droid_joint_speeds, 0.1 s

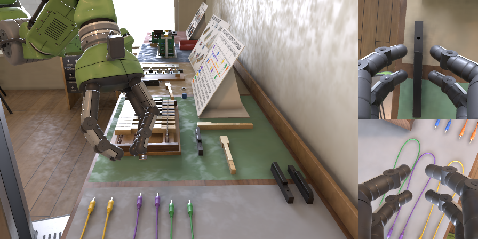R joints 60 -28 90 58 135 109 -108, 286 -651 260, 9 -52 -85, -99 -17 0, 17, tips 19 -16 147, 18 16 146, -18 16 146, -18 -16 147. L joints -8 -39 62 71 115 112 -42, 400 270 40, 9 46 -88, 98 -20 0, 26, tips 18 21 147, 18 -21 147, -18 -22 147, -18 22 147. Torso joints 762. Base. Camera 250 -1051 486, 25 87 -42, 96 -28 0

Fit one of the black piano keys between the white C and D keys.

[0.00, 0.00, 0.00, 0.00, 0.00, 0.00, 0.00, 0.87, 0.000, 0.000, 0.000, 0.000, 0.000, 0.000, 0.000, 0.000, 0.000, 0.000, 0.000, 0.000, 0.00, 0.00, 0.00, 0.00, 0.00, 0.00, 0.00, 0.84, 0.000, -0.025, 0.000, 0.000, 0.025, 0.000, 0.000, 0.030, 0.000, 0.000, -0.025, 0.000, 0.000, 0.000, 0.000, 0.00]
